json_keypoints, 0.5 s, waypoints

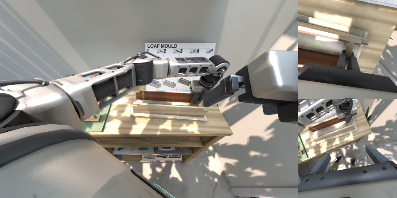R 313 -58 319, 38 14 -91, 34 -94 0, 110. L 532 -8 78, 0 0 -100, 43 -90 0, 12. Base. Head 30 48. Camera 108 39 480, 58 34 -74, 50 -87 0
{"right": {"points": [266.9, -74.2, 428.2, 290.3, 3.4, 318.4, 335.1, -118.7, 318.6]}, "left": {"points": [532.0, -8.4, 198.5, 539.3, -22.6, 78.5, 525.7, 6.0, 78.5]}, "base": [0.0, 0.0, 0.000], "head": [0.525, 0.838]}

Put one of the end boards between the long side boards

{"right": {"points": [268.7, -74.0, 427.9, 291.2, 3.4, 317.8, 335.2, -119.0, 317.6]}, "left": {"points": [533.4, -7.5, 198.5, 543.0, -28.4, 78.5, 523.5, 12.8, 78.4]}}
